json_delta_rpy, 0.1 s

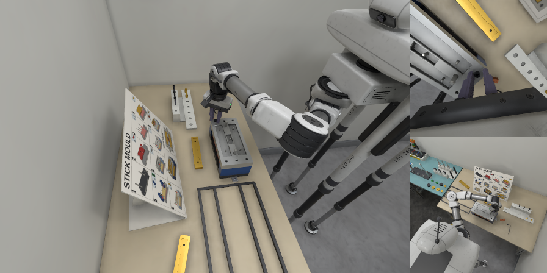R 626 -124 971, 0 0 -100, 82 -58 1, 21. Base. Camera 813 497 1564, -16 -65 -74, -98 18 5

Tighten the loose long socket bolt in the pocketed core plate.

{"arm": {"position": {"x": 0.4, "y": -0.5, "z": -0.3}, "rotation": {"roll": -0.1, "pitch": -0.1, "yaw": 2.0}, "grip": 0.00}}
